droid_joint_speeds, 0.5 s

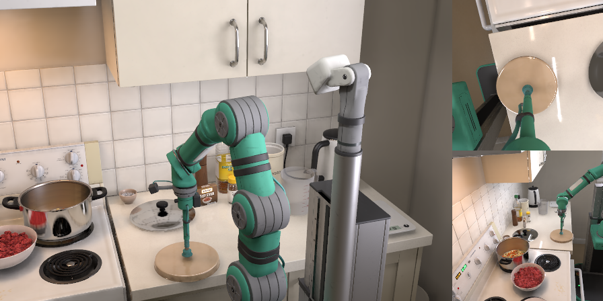R joints 78 -4 18 116 -16 58 -94, 138 -384 26, 0 0 -100, 0 -100 0, 0. Torso joints 530. Camera 459 1037 952, -28 -88 -37, -95 30 0

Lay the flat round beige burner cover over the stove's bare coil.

[0.00, 0.02, 0.03, 0.01, 0.02, -0.06, 0.02, 1.00, 0.000]
